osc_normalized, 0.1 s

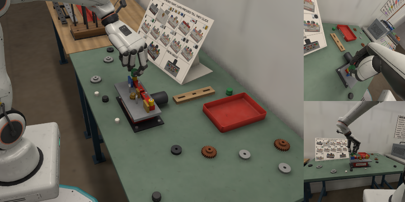R 500 259 140, 1 1 -100, 64 -77 0, 16, tips 23 47 176, 34 84 178, 9 85 177, -14 60 80, -31 59 72. Base. Camera 358 -676 755, 17 75 -64, 98 -22 0

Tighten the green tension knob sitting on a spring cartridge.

[-0.001, -0.002, 0.000, 0.001, 0.006, -0.243, 0.98, 0.000, 0.000, 0.000, 0.000, 0.000, 0.000, 0.000, 0.000, 0.000, 0.000, 0.000, 0.000, 0.000, 0.000, 0.000, 0.000, 0.000, 0.000]
